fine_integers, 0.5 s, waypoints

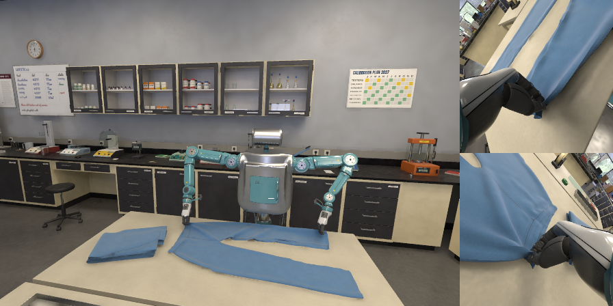R 288 -503 38, -15 0 -99, 99 1 -15, 0, tips 14 38 125, 19 52 125, 3 50 125. L 217 374 44, -13 6 -99, -91 39 15, 0, tips 15 -36 125, 20 -50 125, 5 -50 125. Base. Camera 1572 31 778, -97 -19 -18, -19 98 1
28794,-50266,3772,-21306,-21616,1602,0,1402,3755,12482,1877,5158,12454,344,5033,12497,21739,37447,4443,16879,-25483,-1869,0,1495,-3622,12503,2029,-4957,12479,472,-4994,12532,0,0,0

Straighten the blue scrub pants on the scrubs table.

34832,-50056,10697,-21757,-22071,658,0,1887,6858,11027,1952,3590,11753,476,4096,11962,31761,39557,14196,18147,-25327,-777,0,1869,-6810,11052,1884,-3316,11671,527,-4025,11996,-7,-18,0
